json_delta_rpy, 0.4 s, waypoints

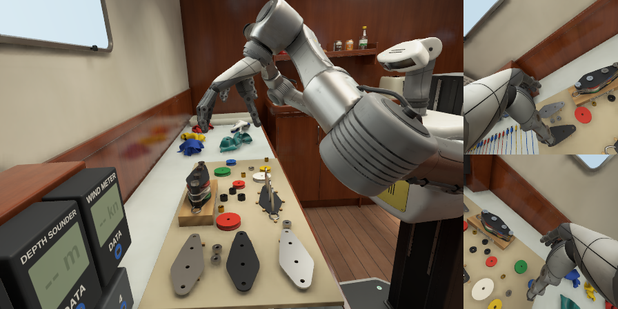R 503 -323 1152, -1 -1 -100, 100 0 -1, 104, tips 9 -10 133, 25 112 135, 7 113 135, -11 113 131. L 582 84 1141, -1 -1 -100, -100 0 1, 104, tips 9 10 133, 25 -112 135, 7 -113 135, -11 -113 131. Base. Camera 639 691 1269, -8 -94 -32, -99 11 -6

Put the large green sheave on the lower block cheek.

{"right": {"position": {"x": -7.4, "y": -11.0, "z": 0.3}, "rotation": {"roll": 0.4, "pitch": -0.4, "yaw": 0.0}}, "left": {"position": {"x": -7.3, "y": -11.0, "z": 4.4}, "rotation": {"roll": 0.4, "pitch": -0.3, "yaw": 0.0}}, "base": {"forward": -44.2, "left": -49.9, "turn_left": -6.4}}
